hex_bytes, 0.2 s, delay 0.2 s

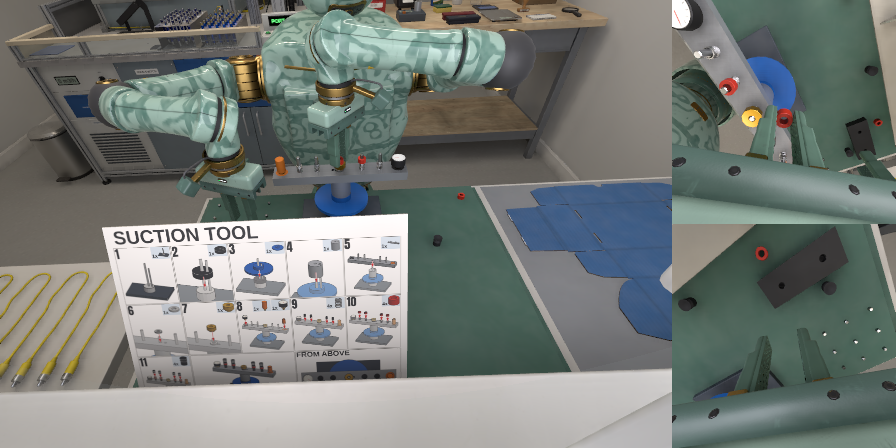R -207 437 482, -1 100 1, -95 -2 32, 30. L -10 361 564, 0 100 0, -62 0 -78, 17. Base. Camera 577, -3 70 72, 100 5 0

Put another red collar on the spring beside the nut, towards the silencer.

800800800800800800BAC73B7EF832800800800FFF800800800
